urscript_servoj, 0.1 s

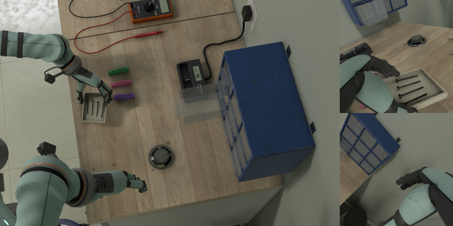R joints 168 35 -94 53 -108 126 -172, 440 14 484, 0 0 -100, 100 0 0, 81, tips 13 -10 103, 18 89 104, 3 89 105. L joints 106 130 -108 120 154 -48 -10, 392 391 59, -8 -48 -87, -97 24 -4, 62, tips 12 -4 105, 18 -75 106, 3 -81 105. Torso joints 156. Camera 501 -209 1427, 7 35 -93, 98 -19 0
servoj([2.9278, 0.6148, -1.6450, 0.9297, -1.8829, 2.1916, -2.9945]) # right
rq_move(0) # right
set_thumb([0.013, -0.010, 0.103]) # right
set_index([0.018, 0.089, 0.104]) # right
set_middle([0.003, 0.089, 0.105]) # right
servoj([1.8455, 2.2689, -1.8879, 2.0921, 2.6913, -0.8386, -0.1658]) # left
rq_move(60) # left
set_thumb([0.012, -0.004, 0.105]) # left
set_index([0.018, -0.075, 0.106]) # left
set_middle([0.003, -0.081, 0.105]) # left
set_torso([0.156])

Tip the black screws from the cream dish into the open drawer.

servoj([2.9275, 0.6157, -1.6449, 0.9307, -1.8828, 2.1913, -2.9940]) # right
servoj([1.8338, 2.2670, -1.8468, 2.0905, 2.6818, -0.8445, -0.1045]) # left
rq_move(106) # left
set_thumb([0.012, -0.020, 0.104]) # left
set_index([0.017, -0.068, 0.106]) # left
set_middle([0.004, -0.071, 0.104]) # left
